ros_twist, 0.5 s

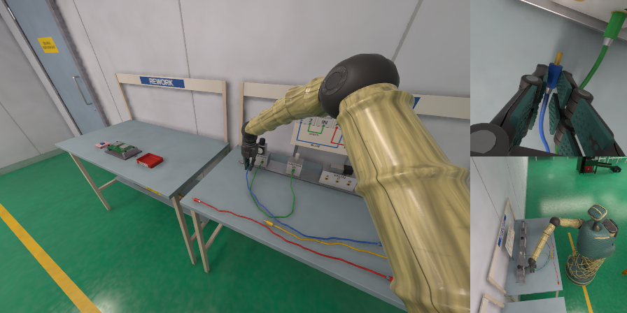R 856 151 71, 12 0 -99, -15 -99 -1, 14. Base. Camera 136 26 600, 81 24 -54, 28 -96 0

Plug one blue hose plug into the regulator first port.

twist: {linear: {x: 0.045, y: -0.013, z: -0.014}, angular: {x: 0.00, y: 0.07, z: -0.04}}
gripper: {position: 0.000}
cmd_vel: {linear: {x: 0.000, y: 0.000}, angular: {z: 0.000}}
